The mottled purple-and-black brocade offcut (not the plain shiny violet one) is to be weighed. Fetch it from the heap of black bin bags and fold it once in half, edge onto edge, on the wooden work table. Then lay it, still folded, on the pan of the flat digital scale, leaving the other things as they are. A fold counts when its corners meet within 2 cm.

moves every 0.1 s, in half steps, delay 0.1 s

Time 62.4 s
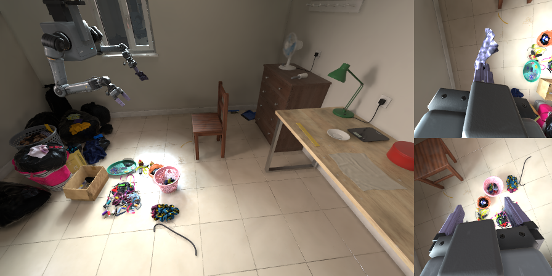C537 R338664585557582494488500401094e218635589 L310659779536593511481519404002e211597782

B569480458
B568480458
B568480459
B566481460
B564482461
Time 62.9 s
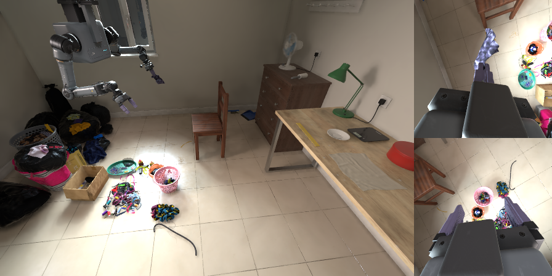C537 R360664552555582485473500404094e242635575 L363659748537593505465519408002e267597767

B562483462
B559483463
B557484465
B554485467
B551486469
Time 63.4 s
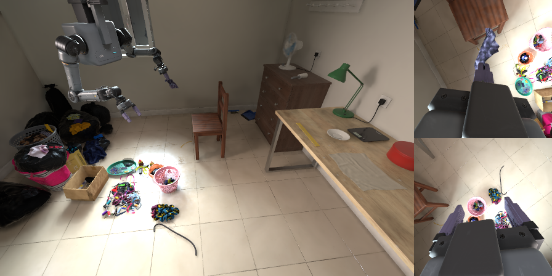C537 R374664521552582477459500409094e261635560 L405659715538593500453519414002e312597747

B547487471
B544488473
B541489475
B537490478
B532492481
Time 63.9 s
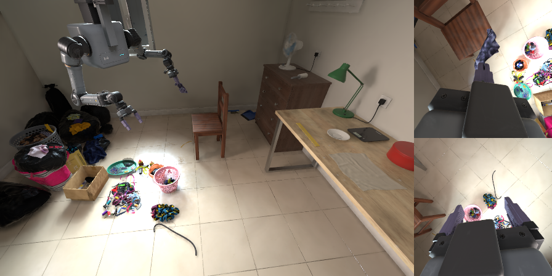C537 R382664497550582472450500413094e273635548 L433659687537593496444519419002e343597728

B528493483
B524494485
B520495488
B515496491
B511497493
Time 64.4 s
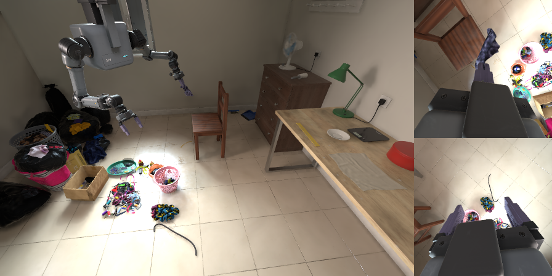C537 R386664485548582469446500416094e279635541 L446659672537593494440519422002e358597718

B506498496
B502500499
B503502499
B507504498
B513506497
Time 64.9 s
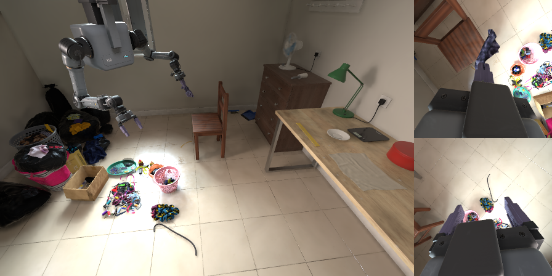C537 R386664484547582469445500417094e281635540 L448660670537593493439519423002e362597716

B517508496
B522510495
B526512495
B529514494
B533516492
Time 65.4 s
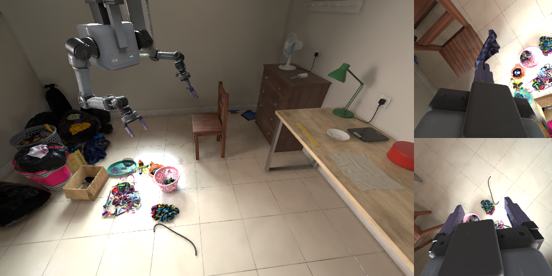C537 R398664480547582468443500418094e294635539 L464659665537593493438519424002e378597713

R500500500 B537517491
B541519490
B544521490
B548522489
B551523488
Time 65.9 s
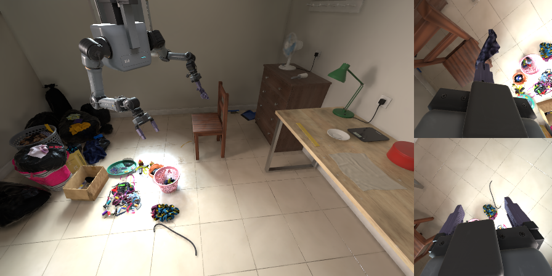C537 R419664474546582466440500420094e317635536 L492659656537593491435519426002e408597707

B553525488
B555527487
B558527487
B561528486
B562529486
